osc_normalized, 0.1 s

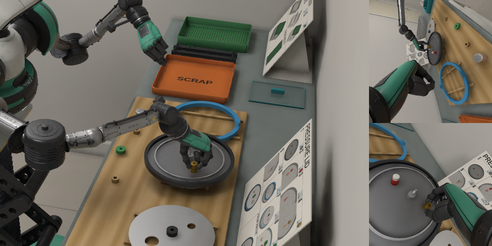R 628 -54 95, 0 0 -100, 87 49 0, 13, tips 14 32 124, 25 60 126, 6 60 125, -10 40 63, -21 39 56. L 460 301 216, 63 13 -77, -20 98 0, 0, tips 12 -41 123, 17 -49 125, 7 -45 63, -10 -43 56, -22 -42 51. Base. Camera 781 -1453 1149, -11 83 -55, 98 17 6

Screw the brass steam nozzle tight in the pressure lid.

[-0.003, -0.001, 0.000, 0.000, -0.007, -0.303, 1.00, 0.000, 0.000, 0.000, 0.000, 0.000, 0.000, 0.000, 0.000, 0.000, 0.000, 0.000, 0.000, 0.000, 0.000, 0.000, 0.000, 0.000, 0.000, 0.000, 0.000, 0.000, 1.00, 0.000, 0.000, 0.000, 0.000, 0.000, 0.000, 0.000, 0.000, 0.000, 0.000, 0.000, 0.000, 0.000, 0.000, 0.000, 0.000, 0.000, 0.000]
